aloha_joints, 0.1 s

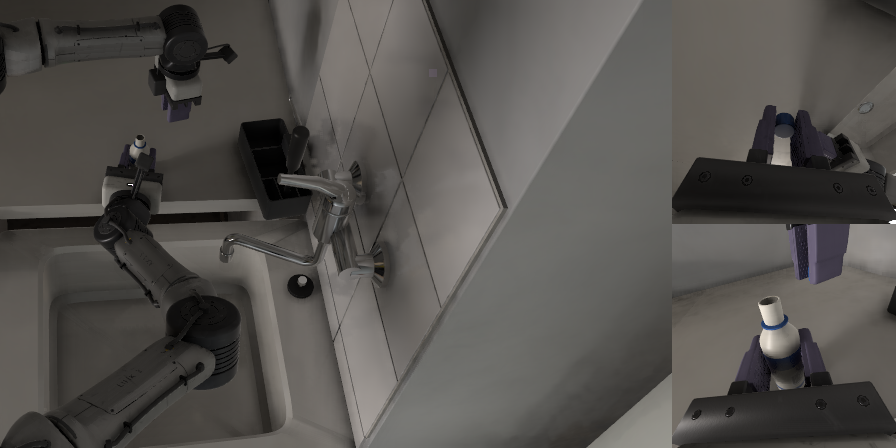R joints 72 -2 -112 71 -40 -41 -53, 606 208 48, 73 69 -3, 69 -73 0, 32. L joints 83 22 -83 50 82 -89 7, 700 229 99, 0 0 -100, -34 -94 0, 20. Torso joints 382. Base. Camera -37 -562 1239, 54 30 -78, 68 -70 20
[1.446, 0.389, -1.441, 0.865, 1.430, -1.561, 0.124, 0.21, 1.263, -0.036, -1.950, 1.236, -0.690, -0.717, -0.920, 0.34, 0.382, 0.000, 0.000, 0.000]

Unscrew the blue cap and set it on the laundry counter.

[1.385, 0.347, -1.445, 0.765, 1.405, -1.492, -0.114, 0.00, 1.263, -0.035, -1.951, 1.237, -0.690, -0.718, -0.920, 0.01, 0.382, 0.000, 0.000, 0.000]
